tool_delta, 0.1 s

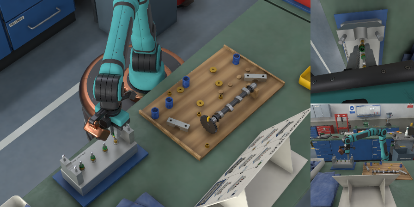R -171 1407 1056, 0 100 -1, 80 0 -60, 14. Camera 1533, -2 77 64, 100 2 0

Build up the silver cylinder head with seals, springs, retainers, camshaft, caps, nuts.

R500500504500501500486
